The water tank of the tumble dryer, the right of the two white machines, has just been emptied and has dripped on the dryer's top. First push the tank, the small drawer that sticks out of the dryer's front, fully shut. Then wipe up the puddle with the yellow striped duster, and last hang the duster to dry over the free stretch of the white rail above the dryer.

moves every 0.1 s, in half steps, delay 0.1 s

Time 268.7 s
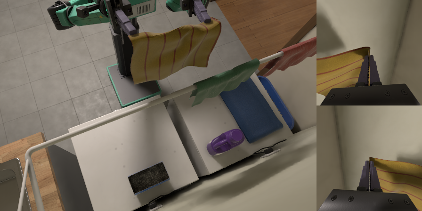C570 R490615336541465416514594468002e417688411 L537626355515465407486407533003e556701452

hold
hold
R512484481494500497500 L514484481496498500500
R525472458488500495500 L528470453494498499500
R533476443485500493500 L535474439494498499500
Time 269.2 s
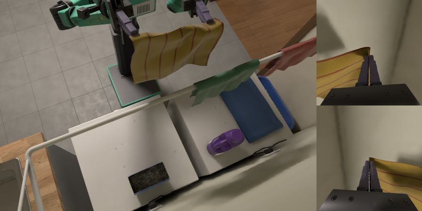C570 R492612332541461418516592464002e423687410 L540623350516463408486407534003e552699450

R533484441488500495500 L537484437494498499500
R524494456492500497500 L526492454
R512498475 L514498477
R505498488498502498500 L507498489
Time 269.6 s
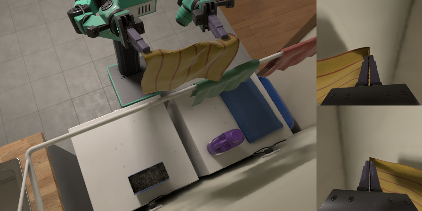C570 R498611320540455420518589459002e437688409 L547621337516461409485408536003e541695447

R505500490498502498500 L498516476502502500500e441484493
R507504485 L504514480500500500500e427482492
R504524474502502500500 L511510491500498500500e457494494
R501544466506504500500 L503530486504500502500e500510494
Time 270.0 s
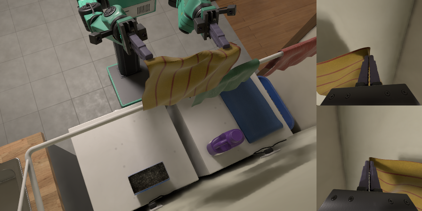C570 R499613316539455420518589458002e447689411 L547623333516462409485408536003e530692446

R495554466508504501500 L496552478506502503500e513520491
R489556469508504501500 L492556477508502503500e507522491
R476554474508504501500 L474552482508504501500e511522491
R460552479508504501500 L457546490508504501500
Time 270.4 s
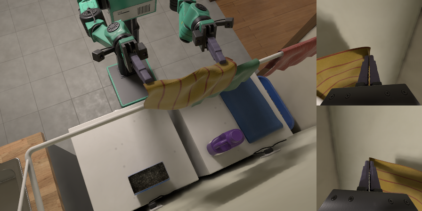C570 R498625307536460416516592464002e443694407 L545635326515467407487406531003e533696444

R451552484508504501500 L449542494506504501500
R449552486508504501500 L447542494506506500500
R453554486510504503500 L451544490506506500500
R457554486510504503500 L457546490506504501500
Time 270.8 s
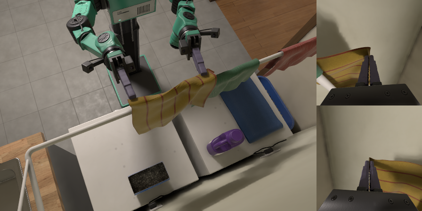C570 R487637303534467412513594469002e429700403 L534644323511472405489404527003e535700443

R459554495508504503500 L460544497506504501500
R461552509506502501500e438520501 L462542507506504501500
R466550523506500501500e434520507 L468536521506502501500
R469546537506498503500e435524511 L471530533506502501500
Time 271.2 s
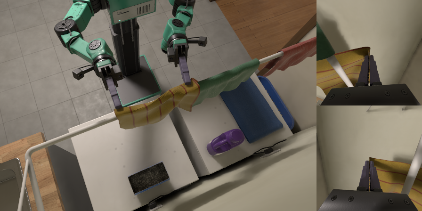C570 R478649303533472410512596474002e415705403 L525654323510476403490403523003e539705443

R473546540504496504500 L475528536506500503500
R479550536500496502500 L479528534504500504500
R486554525496496500500 L486534523506500503500
R493558515494496499500 L497540510508500503500
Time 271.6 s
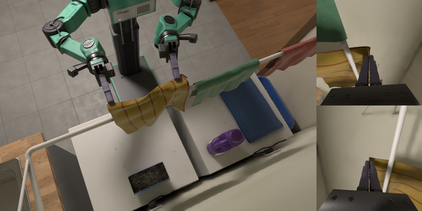C570 R472660310536473411511596475002e403712406 L520661329510481402493402519003e546708444

R501562508490496497500 L500544502508500503500
R504562506488496497500 L502542504508500503500
R504556506486496495500 L500538506508500503500
R502550506484496495500 L501532508506500503500
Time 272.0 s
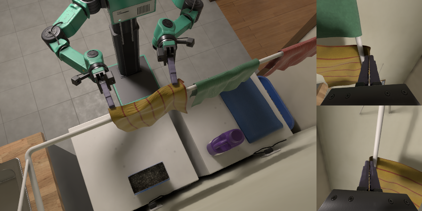C570 R472674311537464414514593467002e400723407 L520670329511487401495401512003e549712444

R504546504484498495500e512548497 L501528508506500501500
R506544500481500494500e516540497 L500524506506500501500
R508542497481498494500e518534497 L502524502506500503500
R508544495481498494500 L504524500
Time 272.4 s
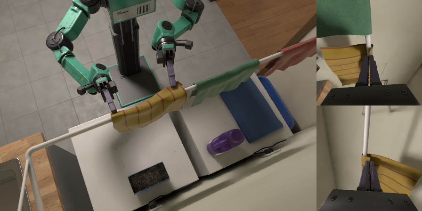C570 R473684310536452420519588456002e402732407 L520676330511492401497400508003e550714445

R508544497481498494500 L504524502504500502500
R508542499479498494500 L504522502506500501500
R508538501481498494500 L502520504506500503500
R506532501483500493500 L500520504
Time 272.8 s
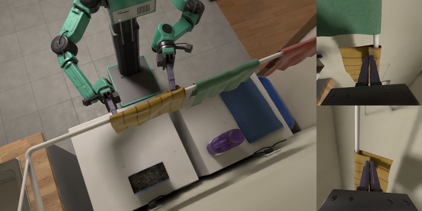C570 R474694308534440428524580444002e406736406 L520682329511496401498400504003e550716445

R504518504490500497500 L502510504502500502500
L502502504
hold
hold
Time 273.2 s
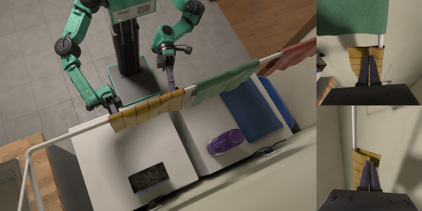C570 R474697308533436431525577441002e408737405 L520684329511497401499400503003e551716445

hold
hold
L502498506
hold
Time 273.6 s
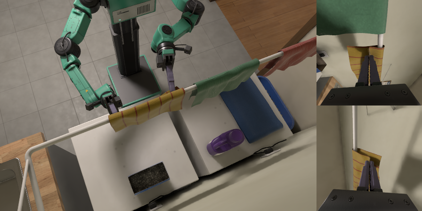C570 R474697308533436431525577441002e408737405 L520683329511497401499400503003e551716445

L502496506
L502496506
hold
hold
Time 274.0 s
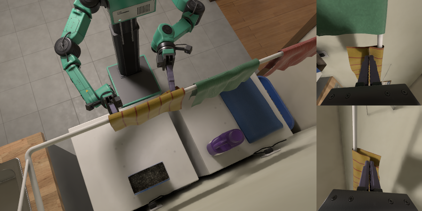C570 R474697308533436431525577441002e408737405 L520683329511497401499400503003e551716445

hold
hold
hold
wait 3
R500498504500500500512
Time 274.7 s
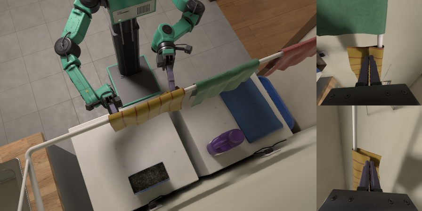C570 R474697308533436431525577441002e408737405 L520683329511497401499400503003e551716445

hold
hold
hold
hold
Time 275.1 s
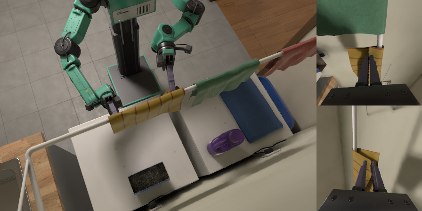C570 R474697308533436430525577441014e408737405 L520683329511497401499400503003e551716445

hold
hold
hold
hold
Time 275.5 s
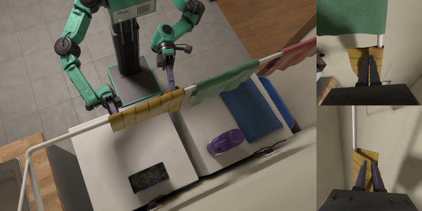C570 R474697308533436431525577441014e408737405 L520683329511497401499400503003e551716445

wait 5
R502498506500500500510
hold
hold
hold
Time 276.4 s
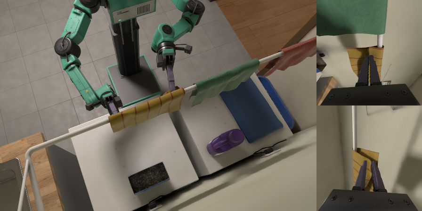C570 R474697308533436430525577441014e408737405 L520683329511497401499400503003e551716445

hold
hold
hold
hold
R500496504498500500510
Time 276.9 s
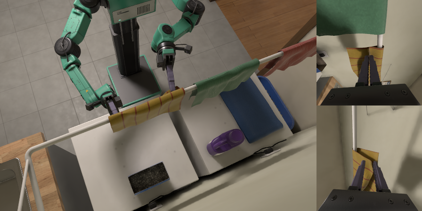C570 R474697308533436430525577441024e408737405 L520683329511497401499400503003e551716445

hold
R502498506500500500500
R502498506
hold
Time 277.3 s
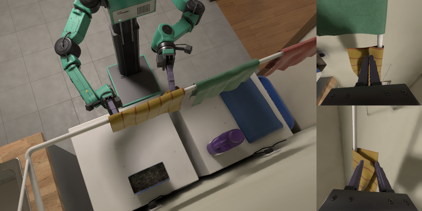C570 R474697308533436431525577441034e408737405 L520683329511497401499400503003e551716445

hold
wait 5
R500500504500500500506
R500502504500500500512
R502504506
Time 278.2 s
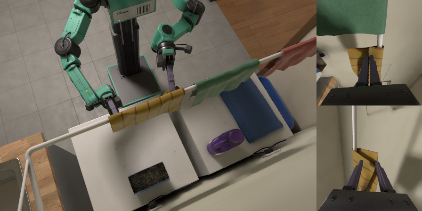C570 R474698308533436431525577441046e408737405 L520683329511497401499400503003e551716445

R502504506500500500504
R502504506
R500502504
R500500504
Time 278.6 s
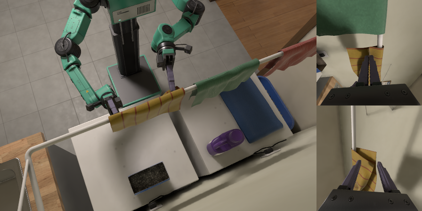C570 R474699308533436430525577441050e408737405 L520683329511497401499400503003e551716445

hold
hold
hold
hold
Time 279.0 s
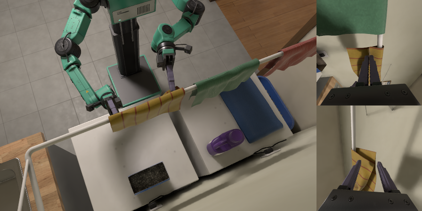C570 R474699308533436431525577441050e408737405 L520683329511497401499400503003e551716445

hold
hold
hold
hold
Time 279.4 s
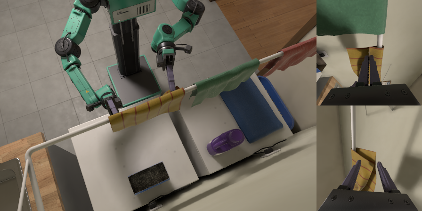C570 R474699308533436431525577441050e408737405 L520683329511497401499400503003e551716445

hold
hold
hold
hold
hold
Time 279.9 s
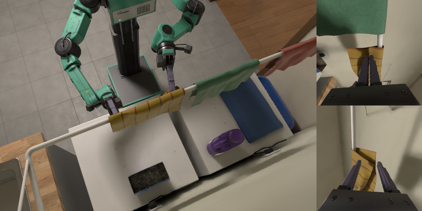C570 R474699308533436431525577441050e408737405 L520683329511497401499400503003e551716445

hold
hold
hold
R494512523
R487526539500500500496
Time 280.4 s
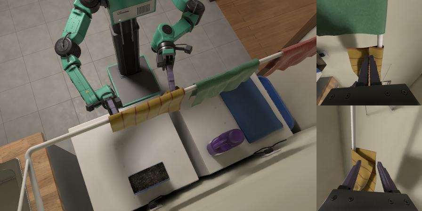C570 R474699308533436431525577441050e406738406 L520683329511497401499400503003e551716445

R488520545504500502500
R494502545510498505485
R509472537519496510500
R523444532525496516490
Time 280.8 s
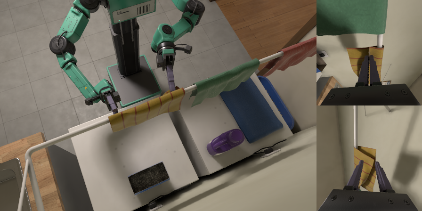C570 R472703317535442427523581447035e397738411 L520683329511497401499400503003e551716445

R531432530529494516500
R533430529529492516490e490460497
R534430527529494516500e495438490
R534432521529494516494e503430488
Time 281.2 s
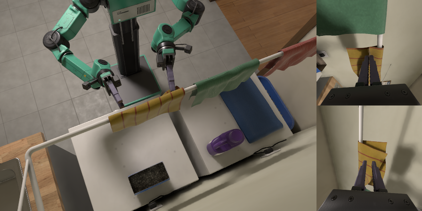C570 R478688322545463418515593466015e394729411 L520683329511497401499400503003e551716445

R540430517531494515500e521422482 Le498500500
R548422516533494515492
R555424513533494515500
R555430507531496515500
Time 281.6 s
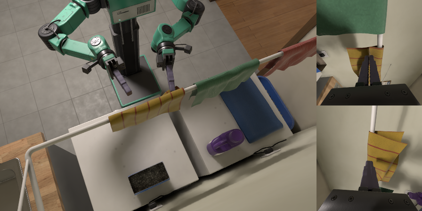C570 R487672325552488415506599489000e401712407 L520683329511497401499400503003e551716445

R550448494523496512500
R542472478515498507500
R533490463510500503500
R530498455508502501500
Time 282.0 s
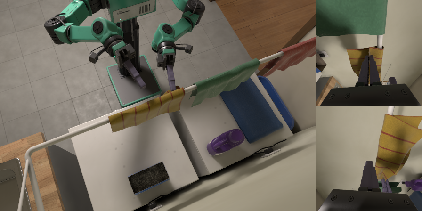C570 R498663323555505417498600504000e414701405 L521683329511497401499400503003e551716445

R528500455
R527502460502502500500
R520502472502502502500
hold
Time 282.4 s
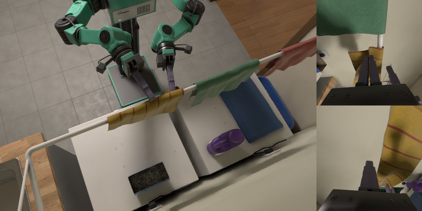C570 R504663313555508417497600508000e424699404 L520683329511497401499400503003e551716445

hold
hold
hold
hold
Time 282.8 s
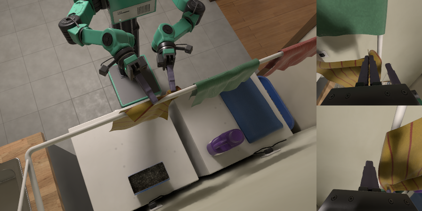C570 R504663312554508416496600508000e424699404 L520683329511497401499400503003e551716445

R502500502
R502500500
hold
hold
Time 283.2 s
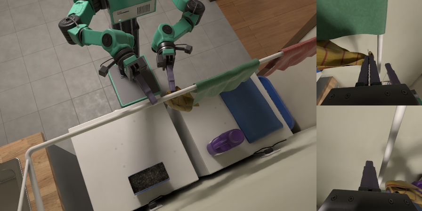C570 R504663312554509416496600508000e425699404 L521683329511497401499400503003e551716445

hold
R498498504
hold
hold
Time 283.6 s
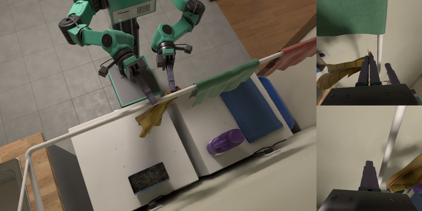C570 R504663312554508416497600508000e425699404 L520683329511497401499400503003e551716445

hold
hold
hold
hold
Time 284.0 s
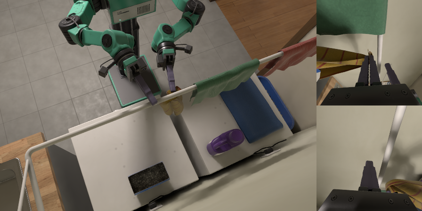C570 R504663312554509416497600508000e425699404 L520683329511497401499400503003e551716445

hold
hold
hold
hold
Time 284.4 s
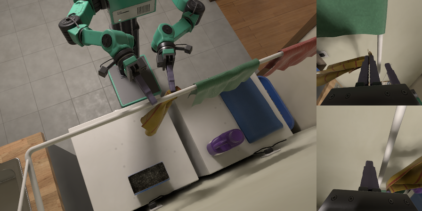C570 R504663312554508416497600508000e425699404 L520683329511497401499400503003e551716445

hold
hold
hold
hold
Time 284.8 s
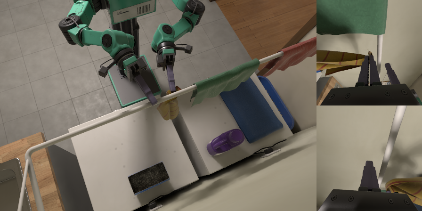C570 R504663312554508416497600508000e425699404 L520683329511497401499400503003e551716445

hold
hold
hold
hold
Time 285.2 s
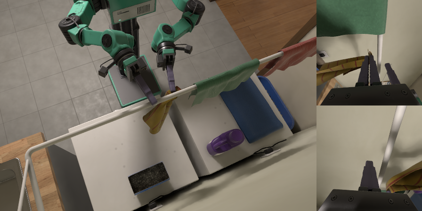C570 R504663312554508416497600508000e425699404 L520683329511497401499400503003e551716445

hold
hold
hold
hold
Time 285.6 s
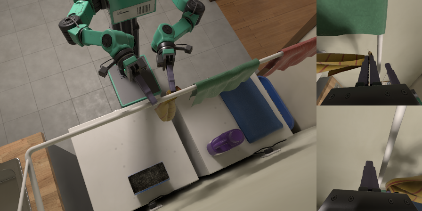C570 R504663312554508416497600508000e425699404 L520683329511497401499400503003e551716445

hold
hold
hold
hold
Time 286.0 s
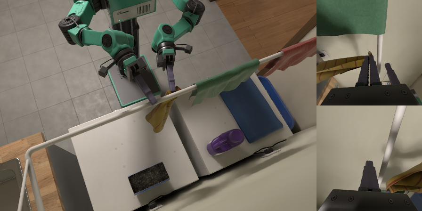C570 R504663312554508416497600508000e425699404 L520683329511497401499400503003e551716445

hold
hold
hold
hold
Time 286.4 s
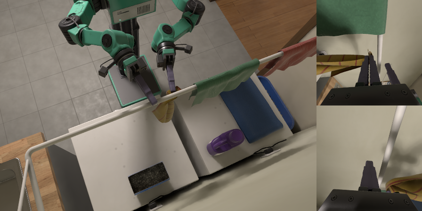C570 R504663312554508416497600508000e425699404 L520683329511497401499400503003e551716445

hold
hold
hold
hold
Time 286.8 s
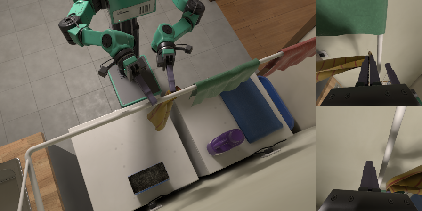C570 R504663312554508416497600508000e425699404 L520683329511497401499400503003e551716445

hold
hold
hold
hold
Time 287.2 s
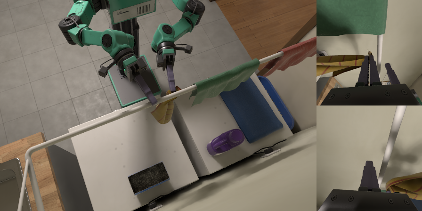C570 R504663312554508416497600508000e425699404 L520683329511497401499400503003e551716445

hold
hold
hold
hold
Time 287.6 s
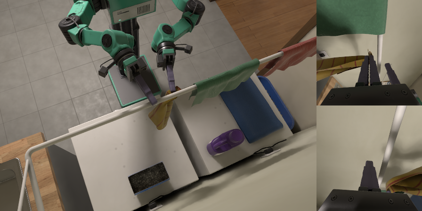C570 R504663312554508416497600508000e425699404 L520683329511497401499400503003e551716445

hold
hold
hold
hold
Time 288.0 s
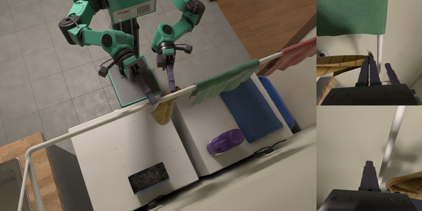C570 R504663312554508416497600508000e425699404 L520683329511497401499400503003e551716445

hold
hold
hold
hold
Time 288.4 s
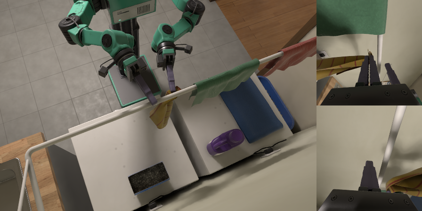C570 R504663312554508416497600508000e425699404 L520683329511497401499400503003e551716445

hold
hold
hold
hold
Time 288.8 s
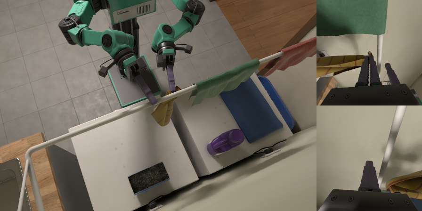C570 R504663312554508416497600508000e425699404 L520683329511497401499400503003e551716445

hold
hold
hold
hold
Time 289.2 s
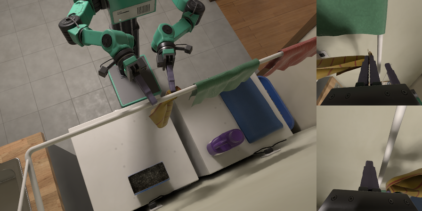C570 R504663312554508416497600508000e425699404 L520683329511497401499400503003e551716445

hold
hold
hold
hold
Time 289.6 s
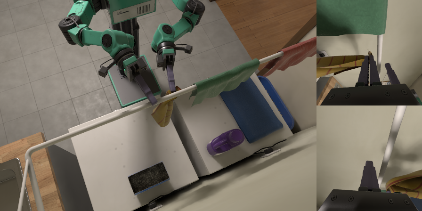C570 R504663312554508416497600508000e425699404 L520683329511497401499400503003e551716445

hold
hold
hold
hold
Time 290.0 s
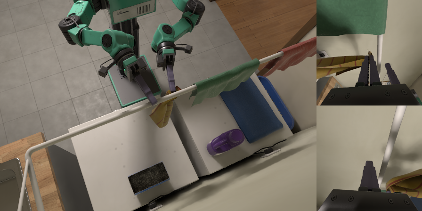C570 R504663312554508416497600508000e425699404 L520683329511497401499400503003e551716445

hold
hold
hold
hold
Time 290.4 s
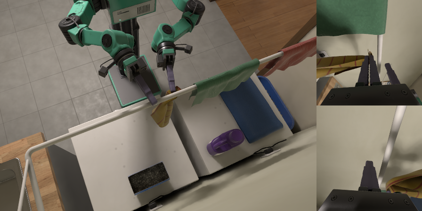C570 R504663312554508416497600508000e425699404 L520683329511497401499400503003e551716445

hold
R478502530500502500510
R456508554500504498517
R439518567500504494500e415522513
